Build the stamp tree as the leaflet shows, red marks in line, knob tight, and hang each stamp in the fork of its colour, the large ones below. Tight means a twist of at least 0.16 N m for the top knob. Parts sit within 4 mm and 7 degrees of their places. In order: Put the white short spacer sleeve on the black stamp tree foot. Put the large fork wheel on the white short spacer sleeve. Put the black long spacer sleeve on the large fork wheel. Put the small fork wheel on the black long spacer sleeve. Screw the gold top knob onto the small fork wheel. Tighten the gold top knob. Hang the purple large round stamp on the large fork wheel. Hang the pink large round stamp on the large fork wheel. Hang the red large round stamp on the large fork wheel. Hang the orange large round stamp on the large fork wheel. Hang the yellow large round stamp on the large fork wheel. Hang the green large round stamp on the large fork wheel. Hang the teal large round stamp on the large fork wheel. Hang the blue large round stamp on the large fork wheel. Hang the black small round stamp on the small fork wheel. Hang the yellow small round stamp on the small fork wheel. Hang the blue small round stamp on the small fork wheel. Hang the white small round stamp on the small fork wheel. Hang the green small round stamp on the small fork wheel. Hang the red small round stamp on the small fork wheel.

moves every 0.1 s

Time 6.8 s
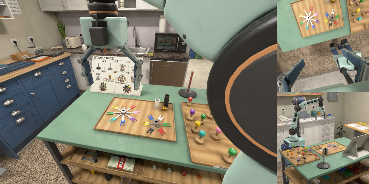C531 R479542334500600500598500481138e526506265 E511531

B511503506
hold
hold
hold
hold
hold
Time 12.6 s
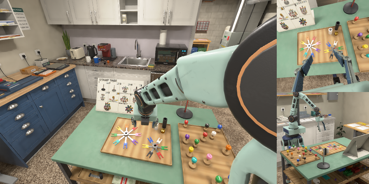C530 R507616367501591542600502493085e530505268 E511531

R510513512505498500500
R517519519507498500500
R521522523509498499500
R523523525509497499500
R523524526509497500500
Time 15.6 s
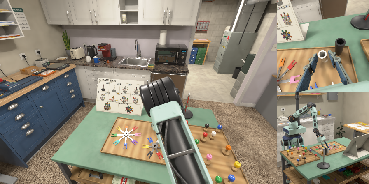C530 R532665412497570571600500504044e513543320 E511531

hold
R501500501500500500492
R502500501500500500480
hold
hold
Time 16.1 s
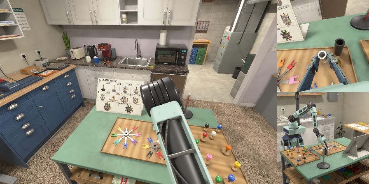C530 R533665413497570571600500504029e513543320 E511531

hold
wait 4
R500491499
R500480499
R500467499
R500461499
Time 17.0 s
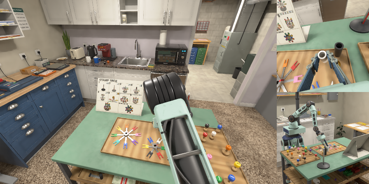C530 R532657412497570571600500504029e515536316 E511531

R501458499
R502458500
R506458504500501500500
R511460509500502500500
R519466515500503500500
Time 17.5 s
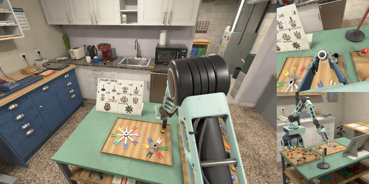C530 R535635414498570571600500502029e528522304 E511531

R526474519500504500500
R531480522500504500500
R534483523500504500500
R535484523501504501500
R534484522501505501500
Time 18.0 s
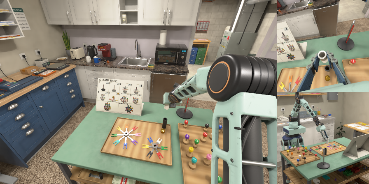C530 R550624424504571570600500495029e550523304 E511531

R534484522501505500500
R534484523501505500500
R534486523501505500500
R533487521500505500500
R532487521500505500500
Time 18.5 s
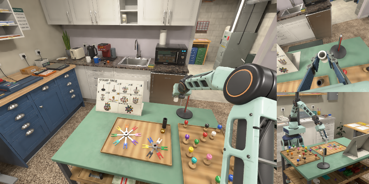C530 R570615437511571570599500485029e563531308 E511531

R533485521501505500500
R533485521501505499500
R531484520501504499500
R524486516501503500500
R518490512501503500500
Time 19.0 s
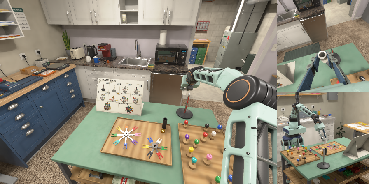C530 R586607448516571569597500477029e569540314 E511531

R510495507
hold
hold
hold
R503500503
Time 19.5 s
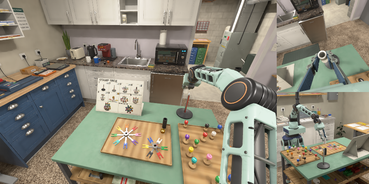C530 R589606450517570569597500476029e569542315 E511531

R508501507499501500500
R512503509
R514504510500501500500
R515504511501501500500
R514505512501501500500
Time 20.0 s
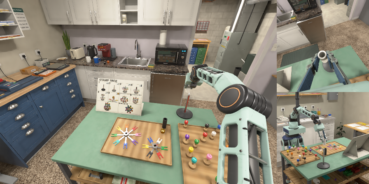C530 R595607454518571568597500474029e571550320 E511531

R514506511500501500500
R514506510
R509506506
R503507502501501500500
R501504500
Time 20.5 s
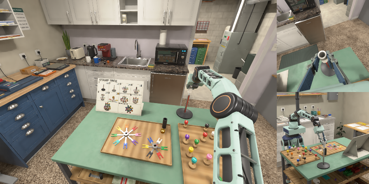C530 R600611458519571568596500473029e571559325 E511531

hold
hold
hold
hold
R500502500
R499505499
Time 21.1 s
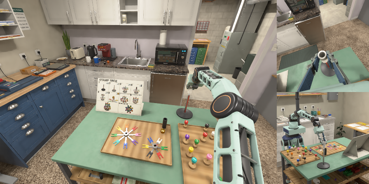C530 R601612458519571568596500472029e572558325 E511531

R499506498
R500505499
R501506499499500500500
R501507500
R500506500
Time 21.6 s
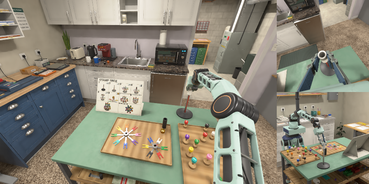C530 R601615458519571568596500472029e572559324 E511531

R500505500
R500505499
R500505500
R500505500
R500505500
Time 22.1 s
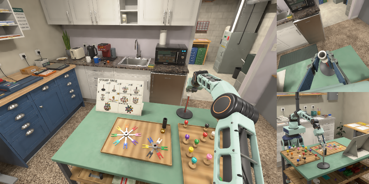C530 R601618458519571568596500472029e572559325 E511531

R500506500
R500506500
R500506500
R500505500
R500504500
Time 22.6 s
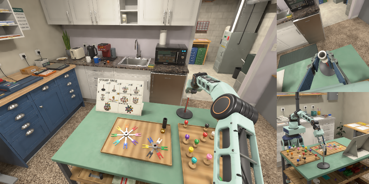C530 R601621458519571568596500472029e572560325 E511531

hold
hold
hold
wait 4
R501504499e505501499
R501510500
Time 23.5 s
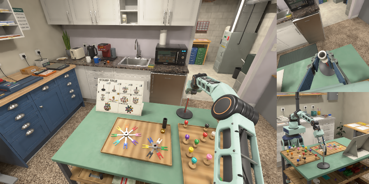C530 R601623458519571567596500472029e573561325 E511531

R501516500
R501520501
R501521500
R499522499
R499521499
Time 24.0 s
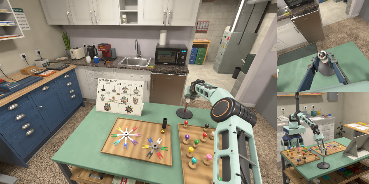C530 R601634457519571568596500472029e574564326 E511531

R500521500
R500521500
R500522500
R500521500
R500521500501500500500
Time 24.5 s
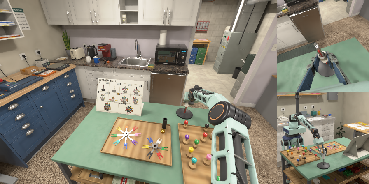C530 R601646458519571568596500472029e574569328 E511531

R500521500
R500521500
R501522500
R501521500
R501516500
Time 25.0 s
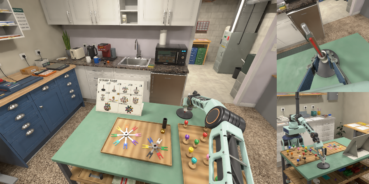C530 R601658458519571568596501473029e574576329 E511531

R500511500
R500506500
hold
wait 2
R500500500
R500501500
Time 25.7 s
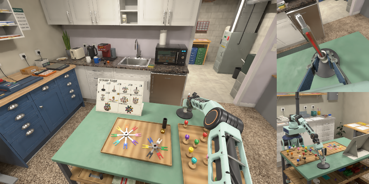C530 R601660458519571568596500472029e573578330 E511531

R500502500
R500502500
R500502501
R500502501
R500503501
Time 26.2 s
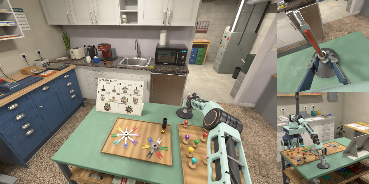C530 R601661458519571568596500472029e573579330 E511531

R500503501
R500499500
hold
hold
hold
hold
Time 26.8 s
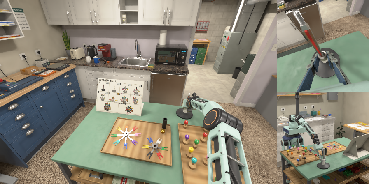C530 R601661458519571568596500472029e573579330 E511531

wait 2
R499501500
hold
R498501500
R499502500
hold
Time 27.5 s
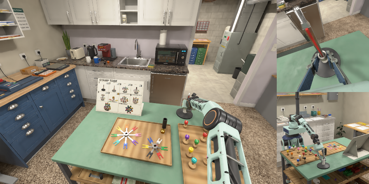C530 R601661458519571568596500472029e573579330 E511531

R501502501
R501502500
R501503500
R500503501
R500503501
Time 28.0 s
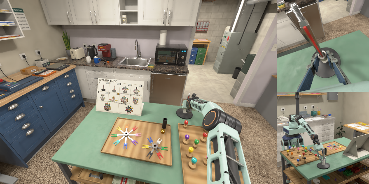C530 R601662458519570568596500472029e573580331 E511531

R500504501
hold
R500501501
hold
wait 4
R500501501500500500520
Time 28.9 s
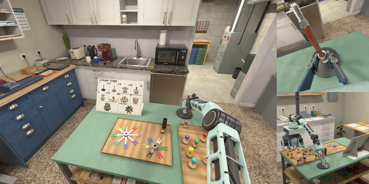C530 R601662458519571568596500472029e573580331 E511531

hold
hold
hold
hold
hold
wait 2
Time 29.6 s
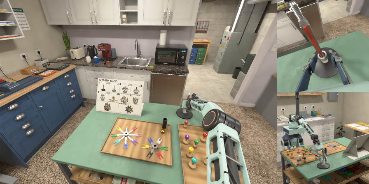C530 R601662458519571568596500472049e573580331 E511531

R498492492500500500506
R495484484
R493475476500499500500
R490474473499498499500
R484472474497495498500
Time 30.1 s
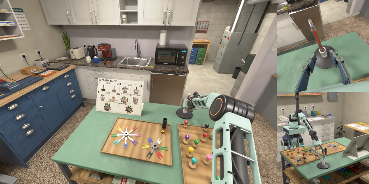C530 R597652447519570569597499475056e571561326 E511531

R474473477495491498500
R467475481494488497500
R463478484493486496500
R460480486493485495500
R460481487493484495500
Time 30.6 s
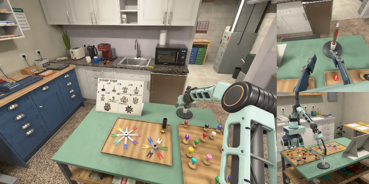C530 R579639438509576564599490498056e571545317 E511531

R460481486493484496500
R460481485493484496500
R459481485493484496500
R457481485493484496500
R459483486493485495500e499494496
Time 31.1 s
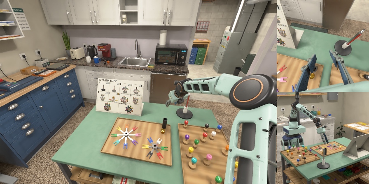C530 R557629430498583555594483528056e571538311 E511531

R460486486493484495500
R463493486493484496500
R464500486493485496500
R463506487493485496500
R463510488493485496500
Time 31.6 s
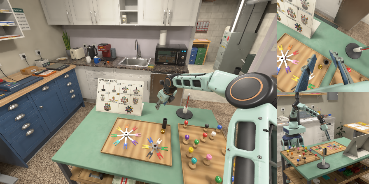C530 R537628422492590543580480556056e569538312 E511531

R464513488494485496500
R465514487494485495500
R465515486493484495500
R465514486493484496500
R465512485494485496500
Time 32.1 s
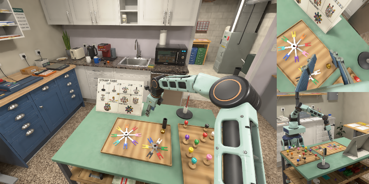C530 R518635415489595529559483579056e562542319 E511531

R465511484494485495500
R465512485494485495500
R465515487493485496500e482517515
R466514488494485496500
R466513487494485495500
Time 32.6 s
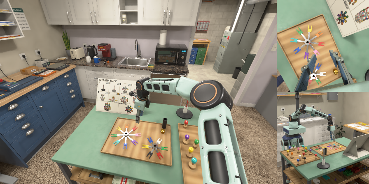C530 R499642407492599515532489594056e552549326 E511531

R466513486494485495500
R466515486494485495500
R466515486494485495500
R466513487494486496500
R473511491495489497500
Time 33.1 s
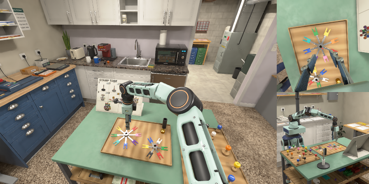C530 R482649401498600503507497600056e537558332 E511531

R482509494497492498500
R492505497498496499500
hold
R500500501500500500500
R500500500
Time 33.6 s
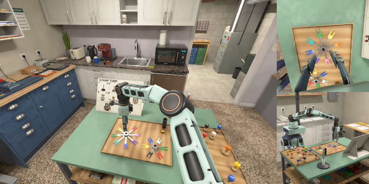C530 R477651399500600499500501600056e531562333 E511531

hold
hold
R500505501500500500492
R499512501e502508503
R500518501
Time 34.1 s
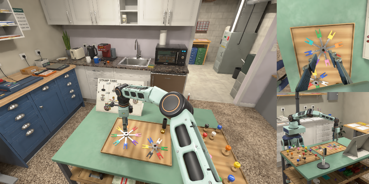C530 R477655399500600499500501600048e531564334 E511531

R500520502
R500521502501500500500
R499522501
R499522501
R499521501
